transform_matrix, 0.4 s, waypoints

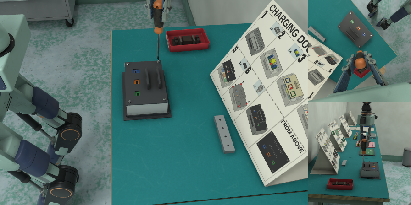R 511 47 241, 0 -1 -100, -87 49 -1, 31. Base. Camera 435 -707 687, 6 67 -74, 100 -8 0
matrix: -0.486 -0.874 0.004 0.511 -0.874 0.486 -0.005 0.047 0.003 -0.006 -1.000 0.241; gripper: 0.031
base: 0.000 0.000 0.000

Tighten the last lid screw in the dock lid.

matrix: 0.422 -0.907 0.004 0.514 -0.907 -0.422 -0.001 0.048 0.003 -0.003 -1.000 0.242; gripper: 0.000
